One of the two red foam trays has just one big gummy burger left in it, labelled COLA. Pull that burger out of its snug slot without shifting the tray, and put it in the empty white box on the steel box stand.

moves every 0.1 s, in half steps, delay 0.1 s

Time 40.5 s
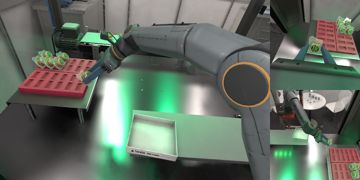C539 R461606391433574502502499600057e558527298

R596500438499498464500
R594504439499498464500
R594506439497500465500
R596508438497500465500
R594510439497500465500
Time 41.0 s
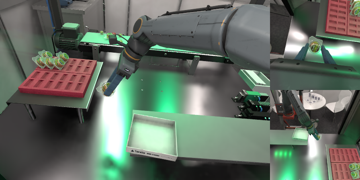C539 R487607374459591501502500600057e566516282

R594514439497500465500
R593518439498500467500
R593522439499500468500
R591526442500500472500
R586534444500500477500
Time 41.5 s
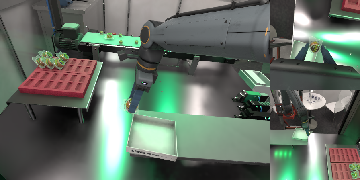C539 R509611359484599500502500600057e571511271

R579540449499500479500
R565542456499500485500
R547540467499500492500
R529532481
R515522488
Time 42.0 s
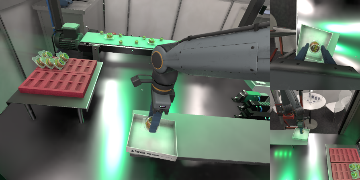C539 R529623346500600500502500600057e577508262

hold
R502502499
hold
R500500500
hold
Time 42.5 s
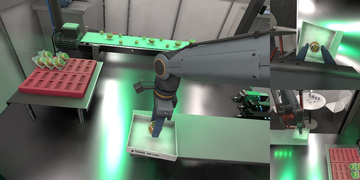C539 R531625345500600500502500600057e577508262

R500506500
R500514500
R500522500
R500526500
R500526500
R500522500
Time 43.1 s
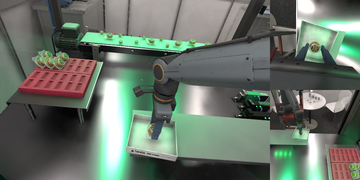C539 R531630345500600500502500600057e576509264

R500518500
R500514500
R500508500
R500504500
hold
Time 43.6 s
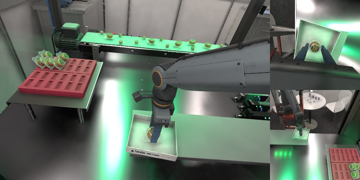C539 R531634345500600500502500600057e575509265

hold
R500500500
hold
hold
hold
R500500500500500500529
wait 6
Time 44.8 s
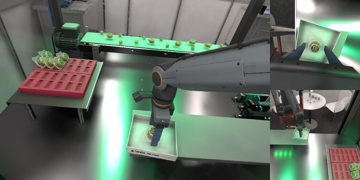C539 R531634345500600500502500600086e575509265

hold
R500496500
R500488500
R500472500
R500448500
R500426500
R500408500
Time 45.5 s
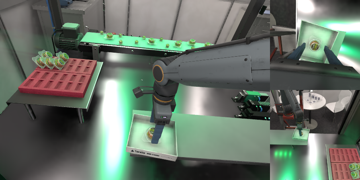C539 R531625345500600500502500600086e577508261

R502400499
R502404499
R500422500
R500446500
R500470500
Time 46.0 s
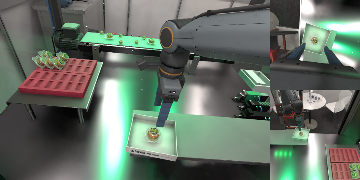C539 R531602345500600500502500600086e581507255

hold
R500498500
hold
hold
hold
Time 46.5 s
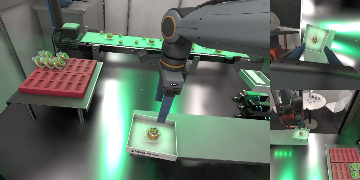C539 R531599345500600500502500600086e581507255

hold
hold
hold
hold
hold
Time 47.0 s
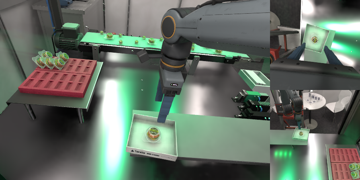C539 R531599345500600500502500600086e581507255

done
